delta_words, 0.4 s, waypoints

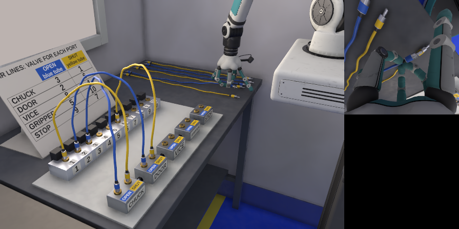R 247 548 1283, 0 100 0, -67 -1 -75, 3, tips 0 -9 133, 100 -32 140, 6 8 132, -6 8 133, -103 -33 137. Base. Camera 1442, 0 47 88, 100 1 0

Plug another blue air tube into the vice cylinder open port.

R left 19 up 39 near 42 tipaway 3 cw 18 tipleft 2 close 3t500505497i500500500m498497498r504495496l511503506 B500500500
